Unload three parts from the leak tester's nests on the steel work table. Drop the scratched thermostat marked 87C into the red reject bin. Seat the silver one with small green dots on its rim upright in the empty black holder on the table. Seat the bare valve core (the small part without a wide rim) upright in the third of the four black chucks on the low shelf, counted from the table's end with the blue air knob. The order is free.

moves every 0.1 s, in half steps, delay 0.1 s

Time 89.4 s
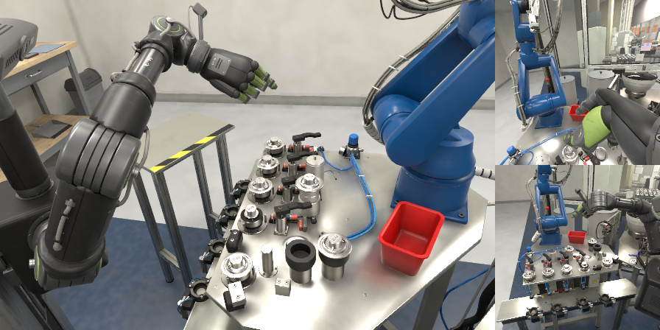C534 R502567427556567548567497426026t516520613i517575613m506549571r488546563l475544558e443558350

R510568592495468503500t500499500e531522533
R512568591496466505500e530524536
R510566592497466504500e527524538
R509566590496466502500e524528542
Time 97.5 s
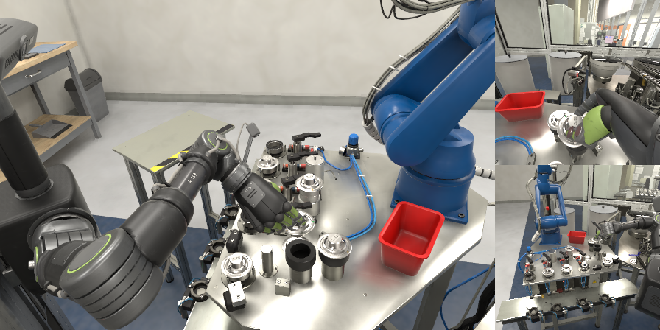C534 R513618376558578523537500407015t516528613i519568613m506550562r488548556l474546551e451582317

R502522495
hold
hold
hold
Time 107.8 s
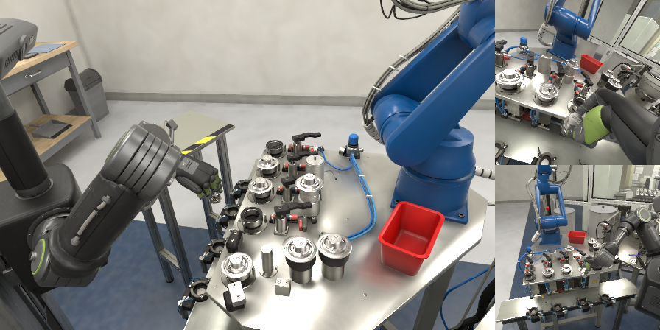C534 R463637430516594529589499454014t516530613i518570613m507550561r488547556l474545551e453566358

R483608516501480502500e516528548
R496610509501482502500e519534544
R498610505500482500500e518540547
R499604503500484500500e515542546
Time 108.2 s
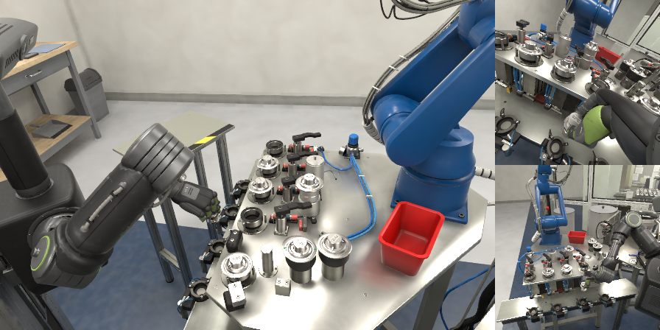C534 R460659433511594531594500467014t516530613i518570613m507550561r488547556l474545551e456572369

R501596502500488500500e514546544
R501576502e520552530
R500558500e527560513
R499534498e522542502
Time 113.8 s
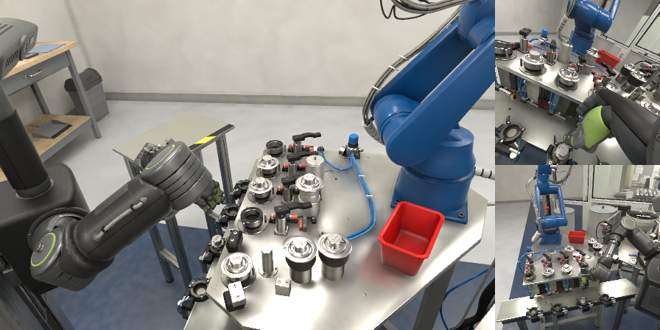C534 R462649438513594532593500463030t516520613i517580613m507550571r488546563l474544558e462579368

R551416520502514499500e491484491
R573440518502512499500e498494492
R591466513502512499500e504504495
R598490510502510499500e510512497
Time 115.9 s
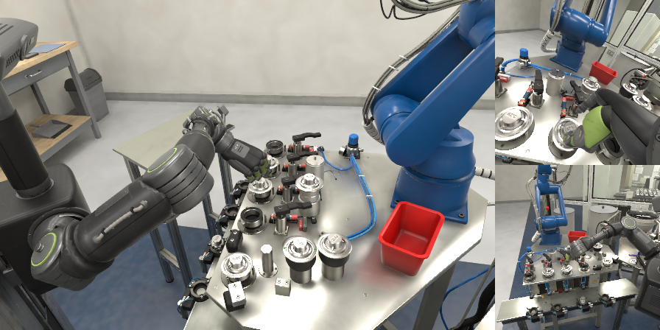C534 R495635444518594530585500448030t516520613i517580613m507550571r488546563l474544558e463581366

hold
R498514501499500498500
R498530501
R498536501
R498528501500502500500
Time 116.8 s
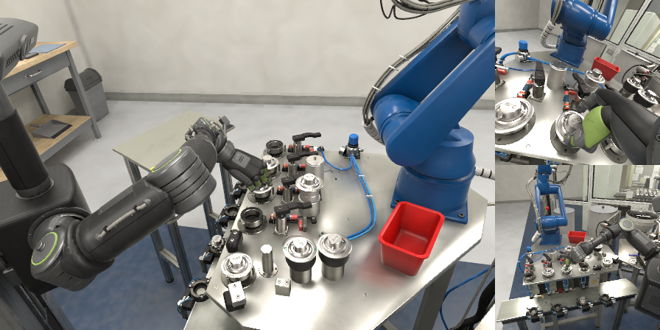C534 R495643445519594530585500447030t516520613i517580613m507550571r488546563l474544558e463583368

Rt500503500i500497500
Rt500509500i501492500
Rt500512500i501489500
Rt500511500
Rt500510500i501491499
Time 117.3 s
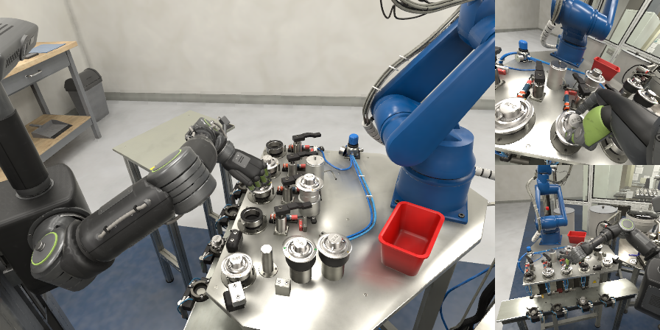C534 R495643445519594530585500447019t516526613i518573613m507550571r488546563l474544558e464583368

Rt501501499i500499500
Rt501506497i500495499m500500498r500500498l500500499
Rt502512495i501490498m500499497l500500498
Ri501489499r500500498
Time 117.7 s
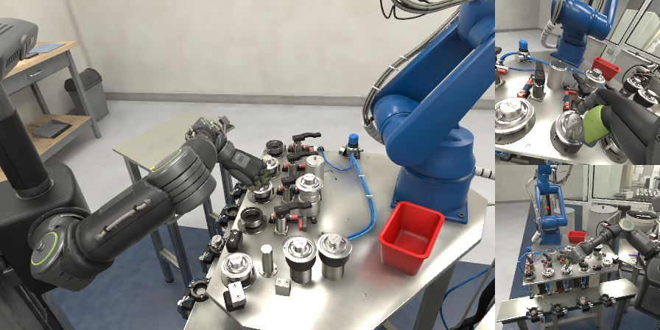C534 R495643445519594530585500447015t516529613i518571613m507550571r488546563l474544558e463583368

Ri501489499m500500497r500500498l501500498
Rm500500497r500500498l501500498
Rt501513497i502486498r500500498
Rt502515496i502488498m500500497r500500498l500500498
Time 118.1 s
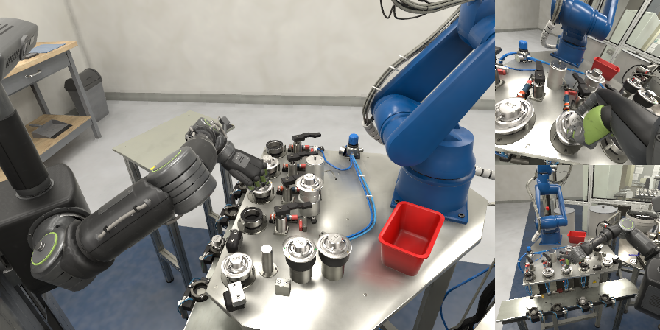C534 R495643445519594530585500447014t516530613i518570613m507549567r488546560l475544555e463583368

hold
R497488499i501490498m500500497r500500498l500500498
R497468499
R498438501e493484490
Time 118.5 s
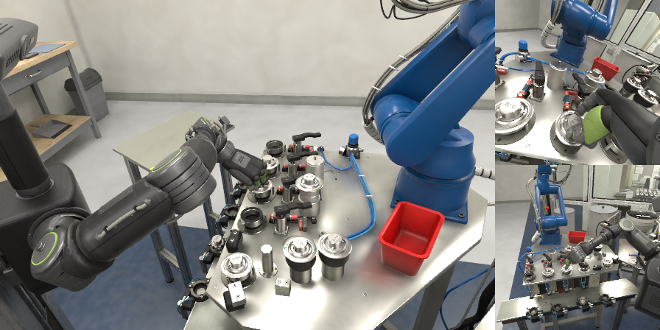C534 R495642444519594530585500447014t516528613i519568613m507549564r488546558l475544553e463583368

R499412498499502498500m500501499r500500498l500501499e490478489
R511398490501504497500e488472486
R525396478501508497500e487472480
R543414462501510497500
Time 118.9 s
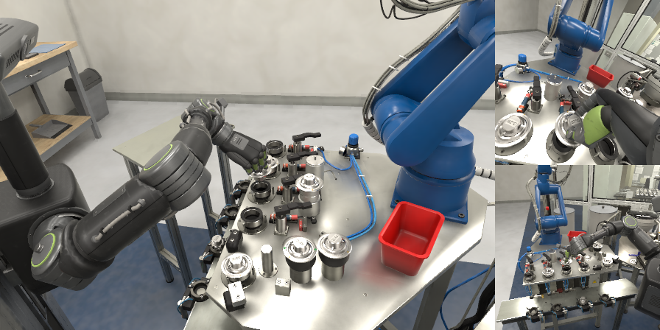C534 R496626444520593530584499446015t515528613i518568613m507550562r488546556l475545552e461578366

R562434447500510496500
R578460434502510495500
R584480429502512495500e510510454
R587494425502512495500e513518457
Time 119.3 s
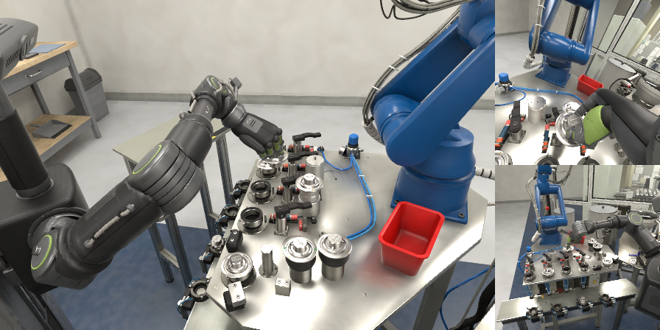C534 R508613434524593529581498441015t515528613i518568613m507550562r488546556l475545551e461575359

R586502428502512495500e512518462
R586502428502514495500e508516469
R584500429502514495500e508516476
R584500429502512495500e508514480
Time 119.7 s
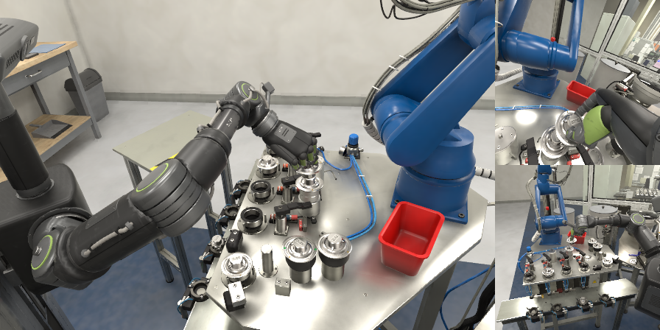C534 R527613419529591528575496434015t515528613i518568613m507550562r488546556l475545551e463579351

R583500429502512495500e508516485
R583500429502512495500e509518491
R584502429500512496500e510520497
R587502429500510496500
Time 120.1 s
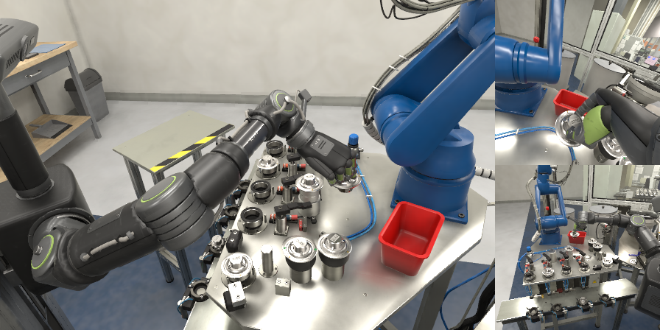C534 R545613404534590526568495427015t515528613i518568613m507550562r488546556l475545551e464582347

R587502429500508496500t504517495m500500499r500501499
R580506433502506495500
R576514438
R560526451
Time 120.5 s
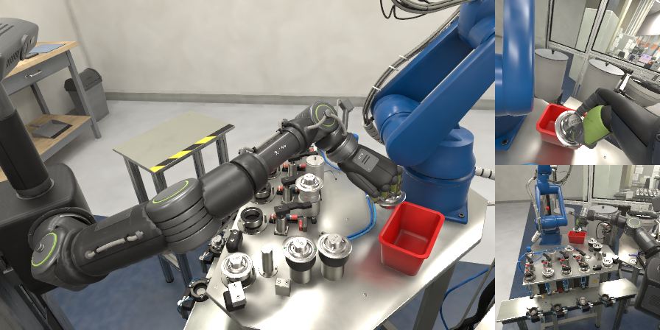C534 R564614389537590524564494423015t516528613i518568613m507550561r488547555l475545551e467586350

R538536469
R518530486
R505514497
R498502501
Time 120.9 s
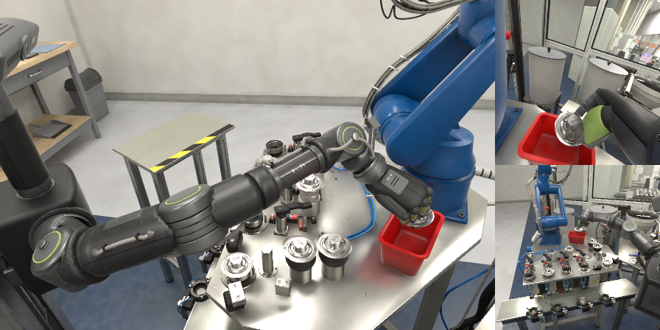C534 R573621381538589524564494423015t517528613i518568613m507550561r488547555l475545551e469591353

hold
R496498502
hold
hold
hold
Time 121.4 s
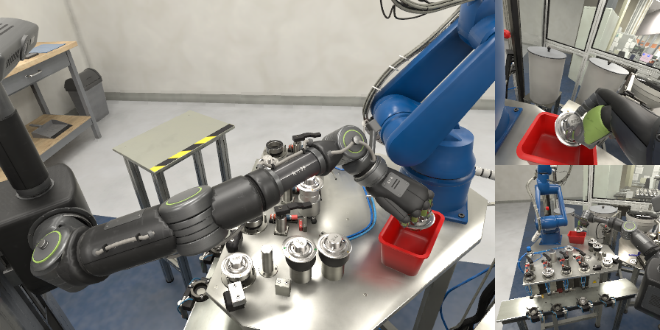C534 R574622381538589524564494423015t517528613i518568613m507550561r488547555l475545551e469592353

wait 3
R496496500
hold
R496496500
R496496502
hold
R496500502
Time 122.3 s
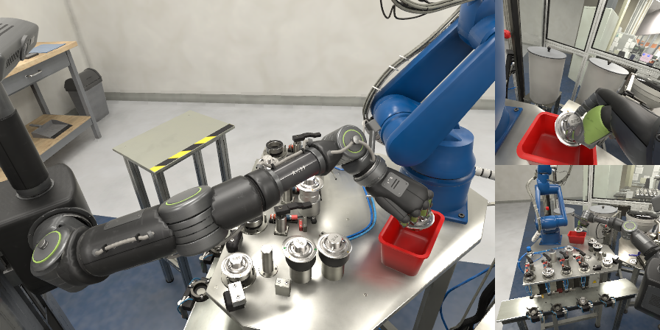C534 R574622381539589524564494423015t517528613i518568613m507550561r488547555l475545551e469591353

R496520505500502500500
R493540508
R495554507e506522490
R496556502
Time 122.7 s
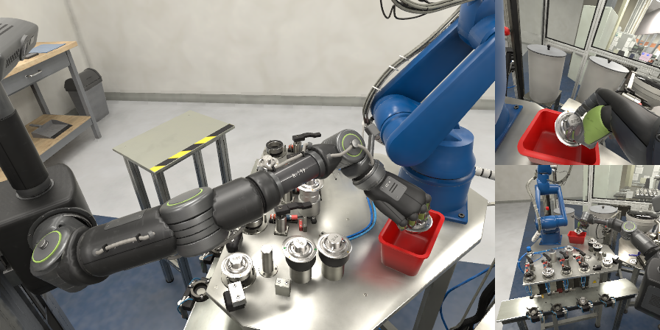C534 R573626382539589524563494423015t517528613i518568613m507550561r488547555l475545551e469592353

R497546499
R496532500
R496516500
hold
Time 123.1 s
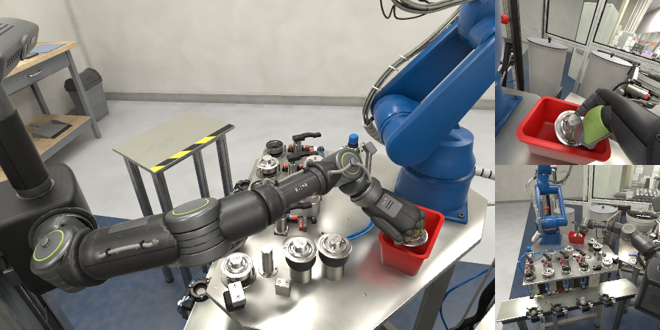C534 R573636382539589524563494422015t517528613i518568613m507550561r488547555l475545551e470596351

R496498502
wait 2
Rt501509498i501496500
Rt500501500i500501500
Rt500499500
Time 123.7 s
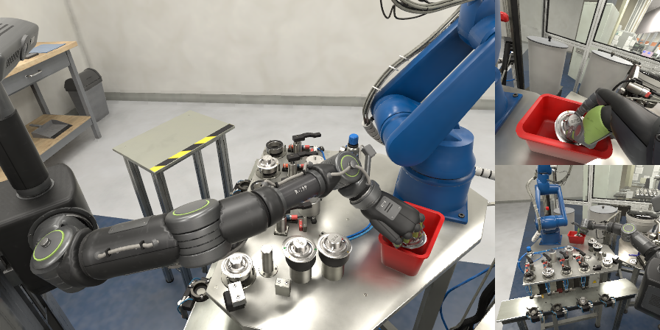C534 R573637382539589524563494422015t517528614i518568613m507550561r488547555l475545551e470596351

Rt500499500i499502500
Rt500499499i499503500
Rt500498499i499504500
Rt500494500i498511500m500499504r500500502l500499502
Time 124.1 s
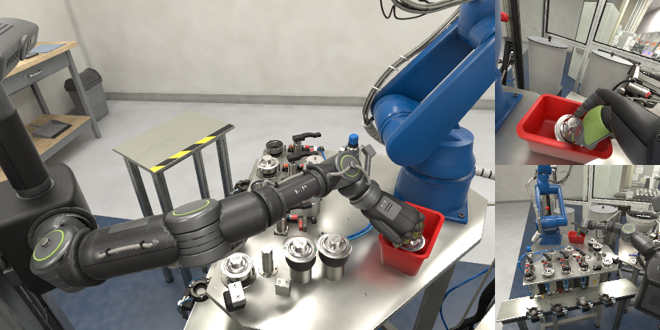C534 R573637382539589524563494422018t516526614i518568613m507550561r488547555l475545551e470596351

Rt500496500i499510500r500499503l500499504
Rt500498500i499508500m500500506r500499506l500499504
hold
hold
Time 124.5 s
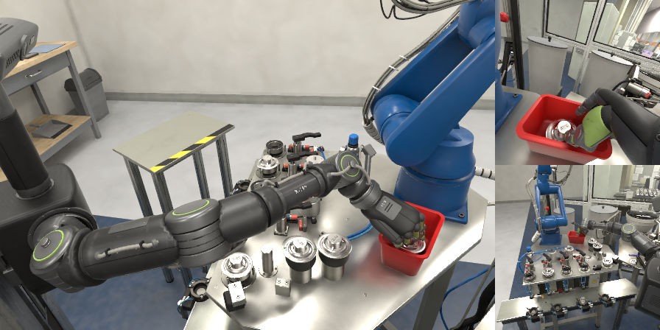C534 R573637382539589524563494422024t517522613i518574613m507549565r488546559l474544555e470596351

Rm500500502r500500503l500500503
Rm500500503
hold
R498484501t499495501i499506500
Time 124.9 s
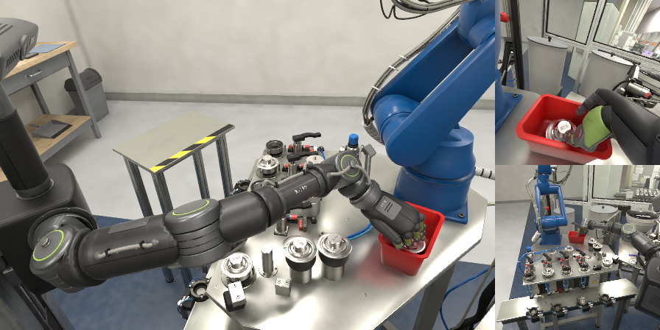C534 R573637382539589524563494422024t517523613i517576613m507550569r488546563l474544558e470596351

R498456501t499488500i499511499
R491424500t499487500i499512499
R478402498t500492500
R458404493t501497500
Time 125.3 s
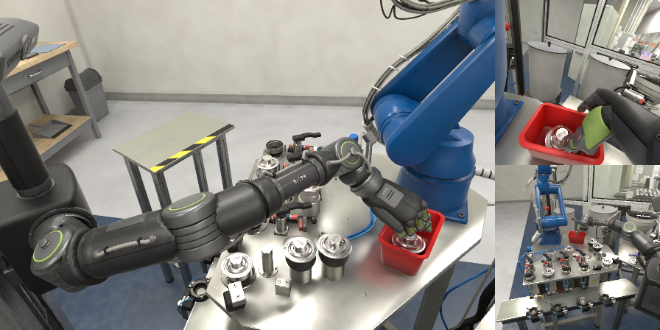C534 R572627382539589524563494423040t516512613i517585613m507550570r488546563l474544558e469593351

R437420488t501500500e478462441
R427444486e477476431
R431464489e479486439
R450480495498500501500
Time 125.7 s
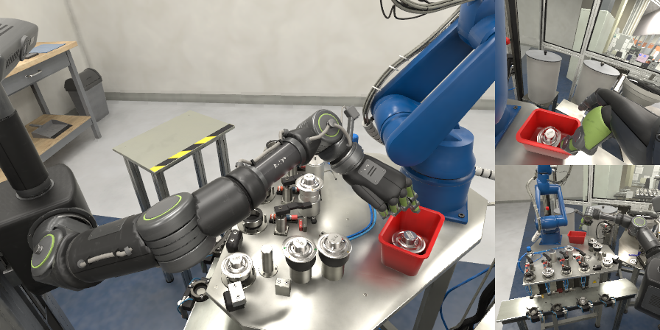C534 R560612379539589524563493422042t516511613i516588612m507550570r488546563l474544558e465586341

R475492500
hold
hold
hold
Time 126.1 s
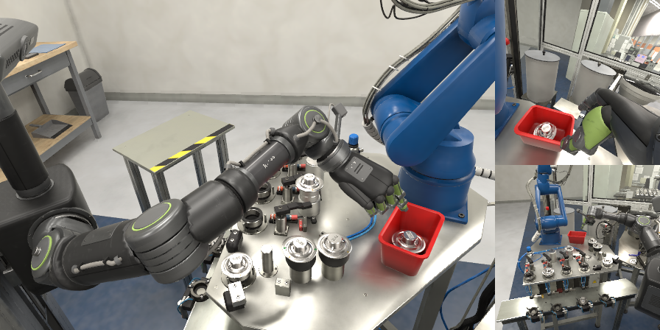C534 R556611379539589524563493422042t516511613i516588612m507550570r488546563l474544558e463585336

R496498500
hold
hold
R498498501
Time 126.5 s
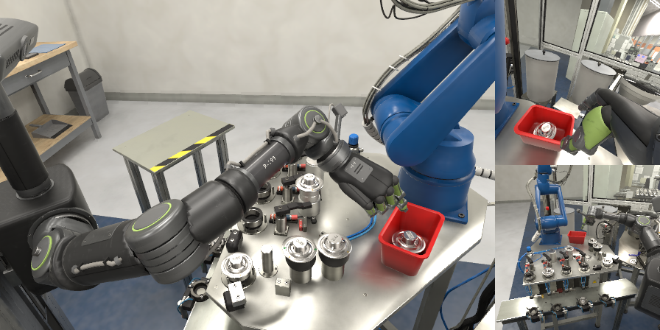C534 R556611379539589524563493423042t516511613i516588612m507550570r488546563l474544558e463585336

hold
hold
hold
hold
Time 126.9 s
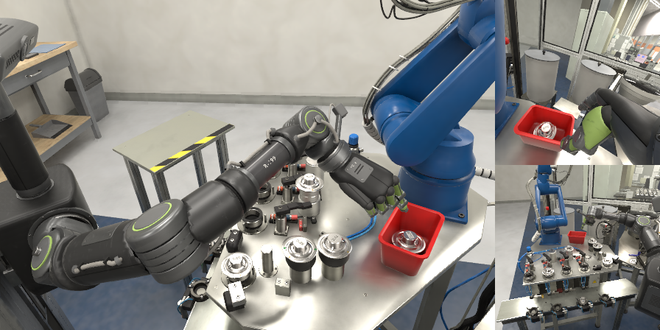C534 R556611379539589524563493423042t516511613i516588612m507550570r488546563l474544558e463585336

hold
hold
hold
hold
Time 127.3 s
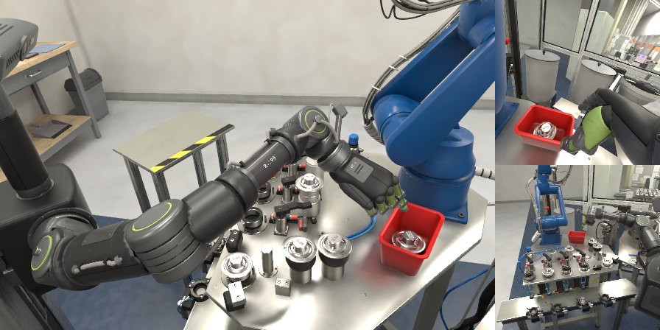C534 R556611379539589524563493423042t516511613i516588612m507550570r488546563l474544558e463585336

done
